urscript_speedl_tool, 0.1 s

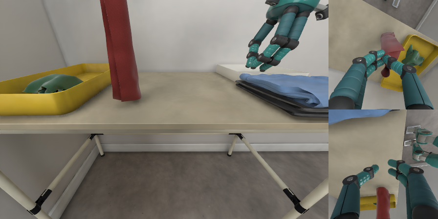R 221 34 301, -26 97 0, -8 -2 -100, 20, tips 0 -19 145, 12 18 147, -12 18 147. L -95 -155 355, 0 100 0, -93 0 -37, 0, tips 0 6 146, 12 -5 148, -12 -4 147. Base. Head 0 29. Camera 156, 0 48 88, 100 0 0

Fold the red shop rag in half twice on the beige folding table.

speedl(in_tool([0.000, 0.000, 0.000, 0.00, 0.00, 0.00]), a=5) # right
rq_move(215) # right
set_thumb([0.000, 0.000, 0.000]) # right
set_index([0.000, 0.000, 0.000]) # right
set_middle([0.000, 0.000, 0.000]) # right
speedl(in_tool([0.021, -0.073, 0.026, -0.01, 0.00, -0.04]), a=5) # left
rq_move(255) # left
set_thumb([0.000, 0.000, 0.000]) # left
set_index([0.000, 0.000, 0.000]) # left
set_middle([0.000, 0.000, 0.000]) # left
set_base([0.000, 0.000, 0.00])
set_head([0.00, 0.00])
